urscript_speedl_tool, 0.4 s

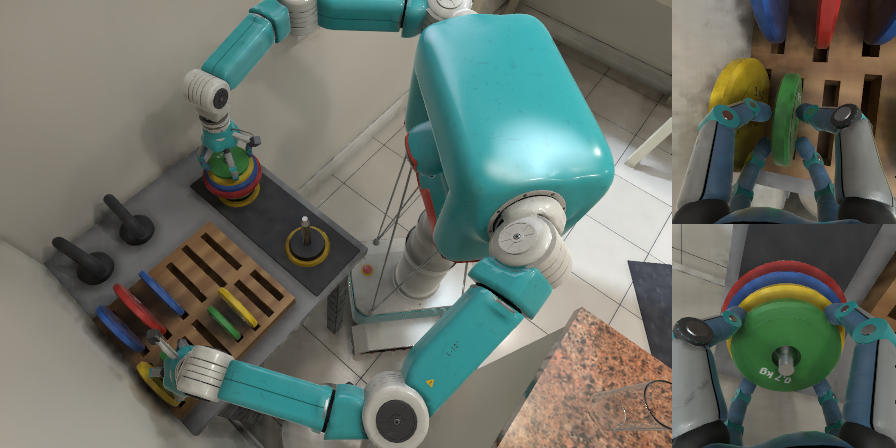R -240 797 596, -1 100 -1, -91 -1 -40, 86, tips 0 -49 123, 52 0 123, 0 50 123, -47 0 123. L -295 849 127, -51 85 15, -6 -21 97, 34, tips 0 24 123, 24 0 123, 0 -23 123, -24 0 123. Base. Camera 1670, 2 88 47, 100 -2 0

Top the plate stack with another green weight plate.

speedl(in_tool([0.000, 0.000, 0.001, 0.00, 0.00, 0.00]), a=5) # right
rq_move(112) # right
set_thumb([0.000, -0.026, 0.008]) # right
set_index([0.040, 0.000, 0.017]) # right
set_middle([0.004, 0.040, 0.016]) # right
set_ring([-0.038, 0.000, 0.018]) # right
speedl(in_tool([0.001, 0.000, 0.002, 0.00, 0.00, 0.00]), a=5) # left
rq_move(195) # left
set_thumb([0.000, -0.009, 0.000]) # left
set_index([-0.009, 0.000, 0.000]) # left
set_middle([0.000, 0.007, 0.003]) # left
set_ring([0.010, 0.000, 0.000]) # left
set_base([0.000, 0.000, 0.000])
